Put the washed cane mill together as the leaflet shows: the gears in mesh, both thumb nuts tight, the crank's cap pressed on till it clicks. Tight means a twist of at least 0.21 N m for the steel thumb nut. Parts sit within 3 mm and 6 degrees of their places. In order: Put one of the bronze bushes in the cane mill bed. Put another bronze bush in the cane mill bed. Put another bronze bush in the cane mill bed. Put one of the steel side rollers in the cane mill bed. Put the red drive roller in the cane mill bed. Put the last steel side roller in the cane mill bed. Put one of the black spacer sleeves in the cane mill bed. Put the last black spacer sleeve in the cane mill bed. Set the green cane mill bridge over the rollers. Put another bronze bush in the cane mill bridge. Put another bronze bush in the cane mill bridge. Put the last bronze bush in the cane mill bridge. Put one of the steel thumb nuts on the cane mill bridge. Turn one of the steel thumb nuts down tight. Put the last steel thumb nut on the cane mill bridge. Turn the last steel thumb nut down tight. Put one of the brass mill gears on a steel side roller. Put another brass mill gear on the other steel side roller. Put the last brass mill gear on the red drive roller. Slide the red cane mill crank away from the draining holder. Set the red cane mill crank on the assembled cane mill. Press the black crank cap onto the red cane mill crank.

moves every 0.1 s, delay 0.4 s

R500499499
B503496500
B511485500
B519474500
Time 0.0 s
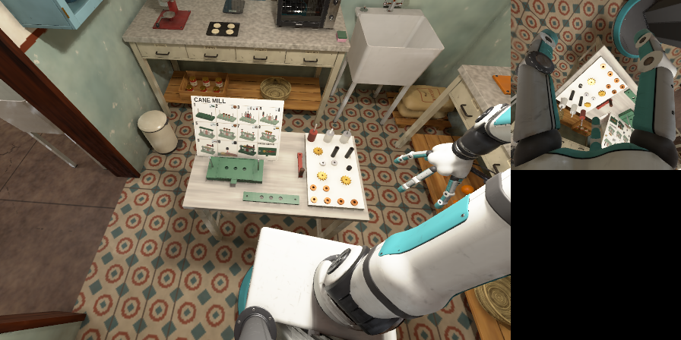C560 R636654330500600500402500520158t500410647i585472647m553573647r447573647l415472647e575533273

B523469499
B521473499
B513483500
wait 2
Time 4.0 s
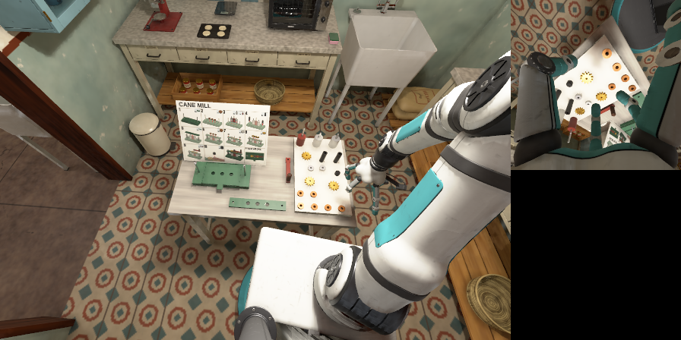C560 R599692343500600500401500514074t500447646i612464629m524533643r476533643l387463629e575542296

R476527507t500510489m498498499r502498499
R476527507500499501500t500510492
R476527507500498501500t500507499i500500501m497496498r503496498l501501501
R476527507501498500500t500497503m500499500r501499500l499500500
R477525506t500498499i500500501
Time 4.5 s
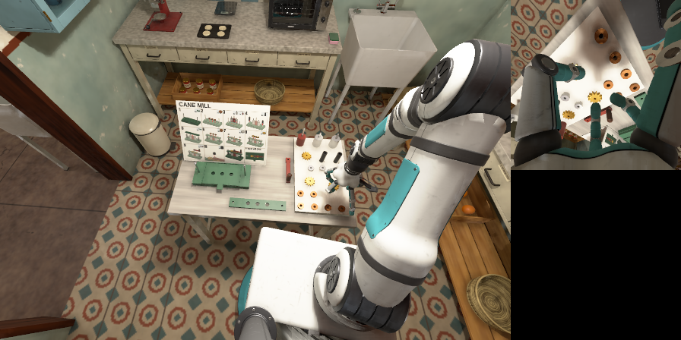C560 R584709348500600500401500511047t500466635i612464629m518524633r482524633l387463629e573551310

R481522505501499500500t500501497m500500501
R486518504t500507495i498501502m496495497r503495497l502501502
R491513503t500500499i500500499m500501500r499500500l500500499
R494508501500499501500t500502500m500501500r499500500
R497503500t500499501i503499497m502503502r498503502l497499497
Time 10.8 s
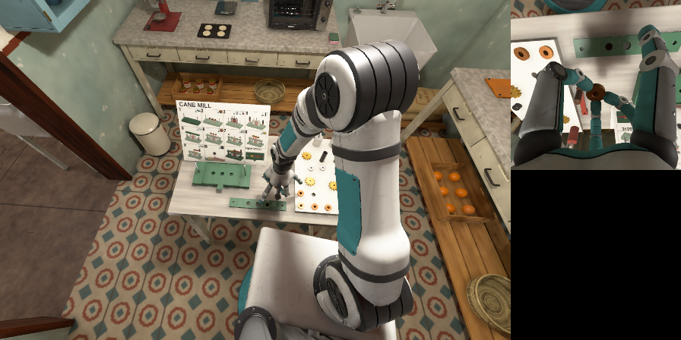C560 R522706350501600500461500592025t500479632i590471645m512516632r488516632l407469644e536551309

R467500508500522501500
R467501509501522500500
R467502509501523500500
R467502510500523501500t500506497i499500500m497494496r502496498
R468503512500523501500
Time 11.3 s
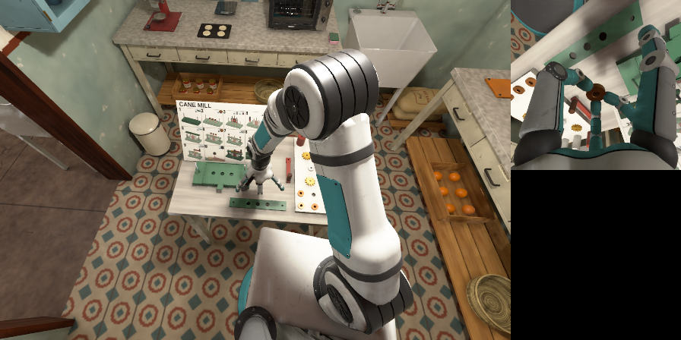C560 R503706354501600500505500600025t500479632i590471645m512516632r488516632l407469644e526555309

R468504513501523501500
R467505513501523501500
R467506513500522500500
R468508515500522500500
R468509516501523501500
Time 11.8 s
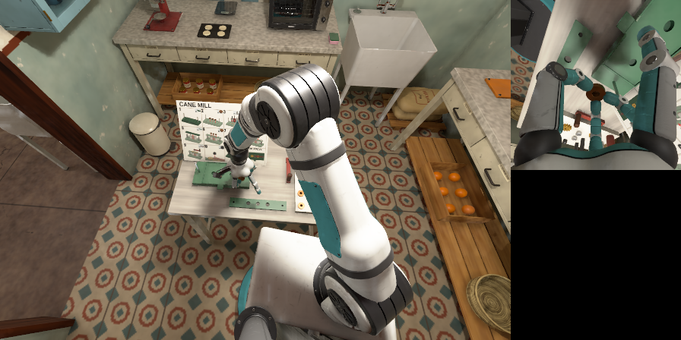C560 R485708361501600500548500588025t500479632i589471645m512516632r488516632l407469644e517562311

R468511518501523501500
R469514518500522501500
R472519518500520500500
R476522516501517500500
R485521510501511501500
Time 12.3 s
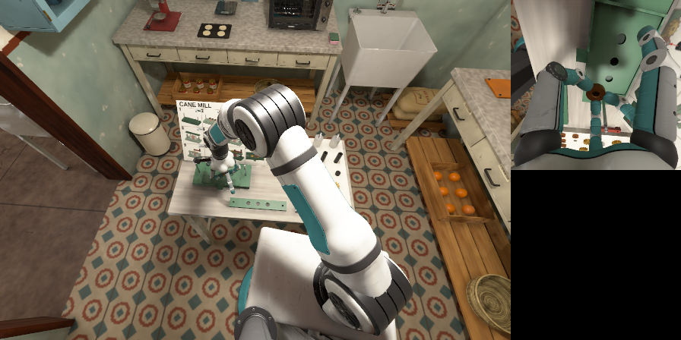C560 R464715371501600500583500555025t500479632i589471645m512516632r488516632l407469644e507575315

R494516504501505501500
R499507501
R500501499
hold
hold
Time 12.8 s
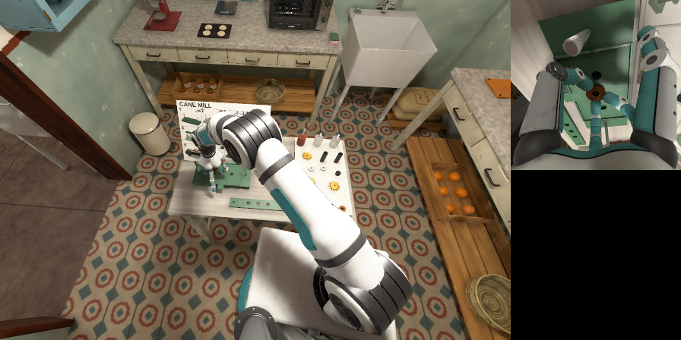C560 R455725377501600500594499535025t500479632i589471645m512516632r488516632l407469644e502592319

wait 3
R498500500
R494502501
R495503500
R499503499
R501502499
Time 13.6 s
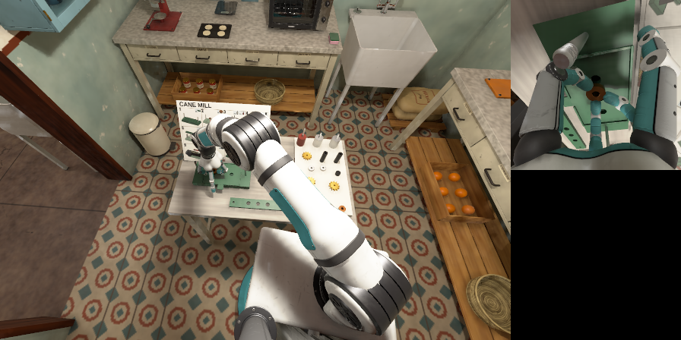C560 R454726378500600500594500535025t500479632i589471645m512516632r488516632l407469644e501593320

R501502499
R501502499
R501503498
R501504499
R501504499
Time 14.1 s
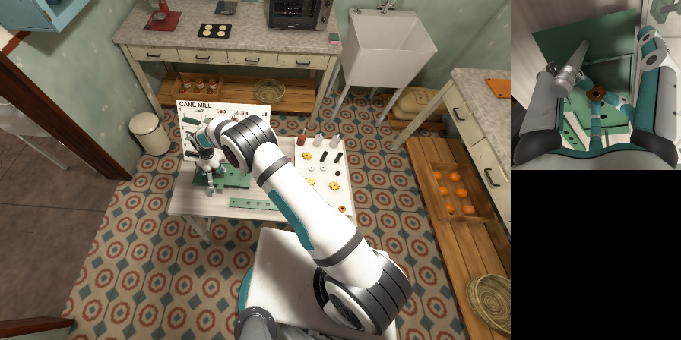C560 R453728378500600500594500535025t500479632i589471645m512516632r488516632l407469644e501596320

R501502499
hold
hold
Rt500505497m498495496r501497498
Rt500502499m499498499r500499500
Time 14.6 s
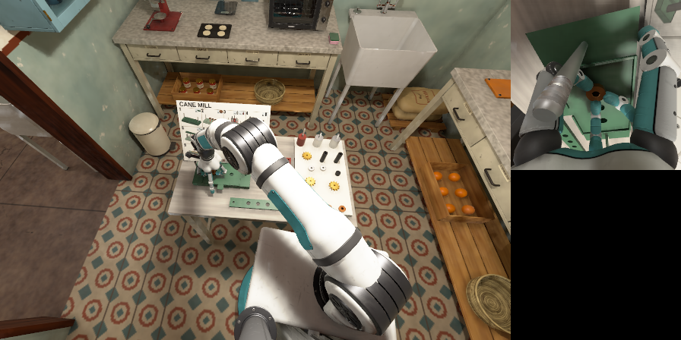C560 R453731378500600500594500535025t500479632i589471645m512516632r488516632l407469644e500598320

Rt500499500m500501500r500501500
R501498499
Rt500499500m501501500r500501500
Rr499501500
Rt500497499m502502499r498502499
R500497499t500493500i508497496m504505500r496505500l493498496
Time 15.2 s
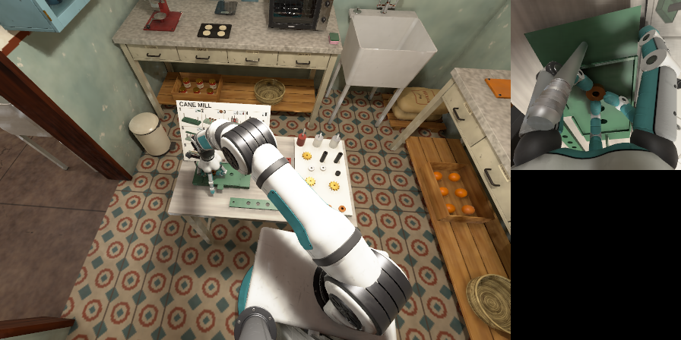C560 R453731378500600500594500535027t500478633i589471645m512517633r488517633l407469644e500598320

R500491498t500494500i513496493l489497493
R502484497t500497500i513496492l489497492
R506478493i513496491r499502500l491497493
R511475488i511496491l490497492
R520476478l491497493
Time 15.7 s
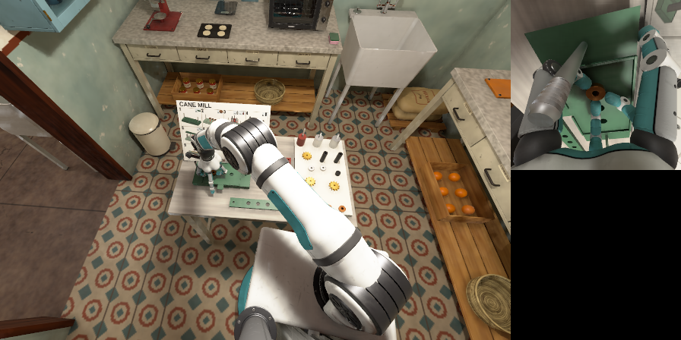C560 R453729378500600500594500535038t500472633i596469642m515521632r485521632l402468641e500597320

R529481469500499500500i506498495
R535486465
R538490465499499500500
R540493466499498499500l499500499
R540495468
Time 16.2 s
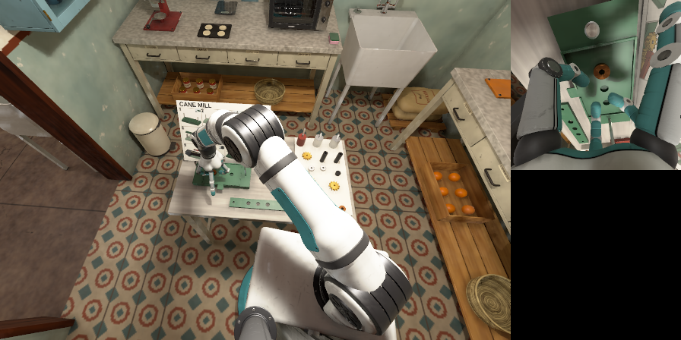C560 R459719371500600501593500536041t500471632i610464631m516523633r484523632l389464630e505579315

R541496469500499500500
R543497470500499500500l498499498
R545498471500498500500
R545499473
R546500475499499499500l499500499
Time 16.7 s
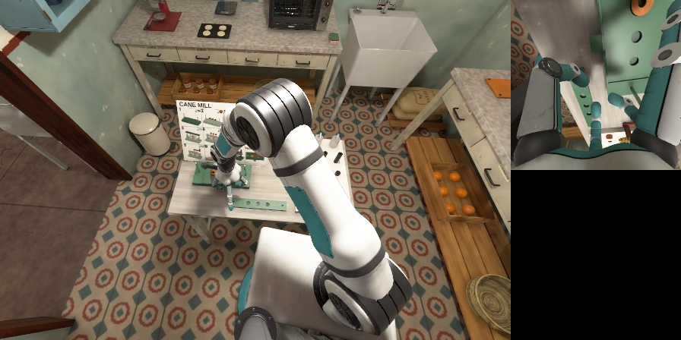C560 R483715351500600501592500538041t500471632i613463629m516523633r484523632l389464631e513563310

R547501477499498499500
R547502479
R548502481500499500500
R549503482500498500500
R550504484500498499500
